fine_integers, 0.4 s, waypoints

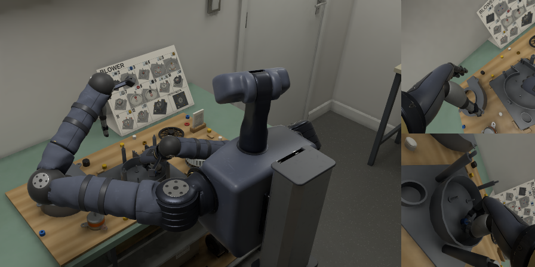R 510 18 35, 14 -31 -94, 91 41 0, 5, tips 15 32 124, 16 60 126, 6 44 67, -10 41 60, -22 41 55. L 548 198 295, 0 0 -100, -100 0 0, 96, tips 15 12 123, 21 -106 124, 4 -106 125, -13 -107 122, -28 -104 102. Base. Camera -538 649 1050, 64 -52 -57, -62 -79 2
50995,1821,3459,15392,23835,-2680,520,1518,3171,12426,1558,5976,12562,641,4406,6737,-999,4148,6022,-2162,4051,5451,54754,19768,29512,-22213,22214,-1,9600,1505,1198,12309,2110,-10567,12423,399,-10621,12530,-1255,-10691,12154,-2816,-10437,10222,0,0,0

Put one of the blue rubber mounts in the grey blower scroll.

51021,1814,4528,15384,23844,-2694,1162,1545,2668,12435,1553,6450,12582,633,4413,6714,-1002,4144,6027,-2127,4055,5458,54794,19745,29498,-22215,22215,5,9600,1504,1197,12309,2111,-10564,12424,399,-10618,12530,-1256,-10692,12153,-2816,-10435,10223,1,-1,-1
